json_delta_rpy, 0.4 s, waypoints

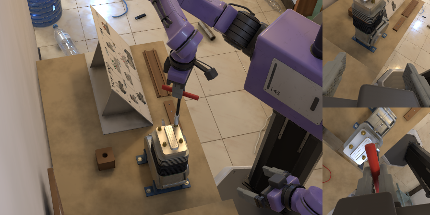R 360 -250 462, 0 0 -100, -93 -36 0, 13. L 395 63 365, -10 -80 -59, -99 13 0, 94. Base. Camera 1100 268 1592, -47 -37 -80, -66 75 5

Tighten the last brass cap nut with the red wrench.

{"right": {"position": {"x": 3.0, "y": 2.6, "z": 2.0}, "rotation": {"roll": 0.0, "pitch": 0.0, "yaw": 39.6}, "grip": 0.05}, "left": {"position": {"x": -0.2, "y": 0.5, "z": -0.9}}}
